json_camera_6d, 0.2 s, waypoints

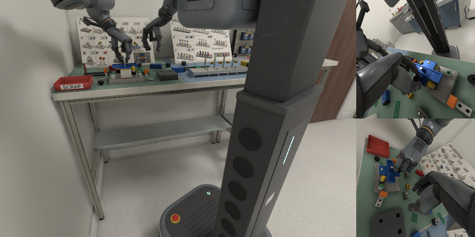R -120 -337 858, -1 88 48, -92 -20 34, 36, tips 17 20 124, 26 73 125, 6 73 125, -13 40 66. L -252 -277 838, 0 87 48, -97 -12 22, 7, tips 17 -31 123, 25 -65 124, 6 -44 66, -13 -41 58. Base. Camera 1104, 1 -88 -48
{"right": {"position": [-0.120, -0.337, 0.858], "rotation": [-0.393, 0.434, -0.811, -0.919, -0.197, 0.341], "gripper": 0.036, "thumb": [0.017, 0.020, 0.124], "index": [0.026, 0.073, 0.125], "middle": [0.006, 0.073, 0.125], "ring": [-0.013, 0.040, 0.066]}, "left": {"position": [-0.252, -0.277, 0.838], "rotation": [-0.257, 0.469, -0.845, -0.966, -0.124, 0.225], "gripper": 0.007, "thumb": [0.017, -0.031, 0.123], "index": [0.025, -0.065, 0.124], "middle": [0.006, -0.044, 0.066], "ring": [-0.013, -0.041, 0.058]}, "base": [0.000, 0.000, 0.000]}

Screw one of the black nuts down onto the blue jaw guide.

{"right": {"position": [-0.119, -0.337, 0.858], "rotation": [-0.393, 0.433, -0.811, -0.919, -0.197, 0.341], "gripper": 0.037, "thumb": [0.017, 0.021, 0.124], "index": [0.026, 0.073, 0.125], "middle": [0.006, 0.074, 0.125], "ring": [-0.013, 0.040, 0.066]}, "left": {"position": [-0.248, -0.279, 0.839], "rotation": [-0.547, 0.400, -0.735, -0.837, -0.262, 0.480], "gripper": 0.000, "thumb": [0.017, -0.035, 0.122], "index": [0.025, -0.061, 0.123], "middle": [0.006, -0.044, 0.066], "ring": [-0.013, -0.041, 0.058]}, "base": [0.000, 0.000, -0.001]}
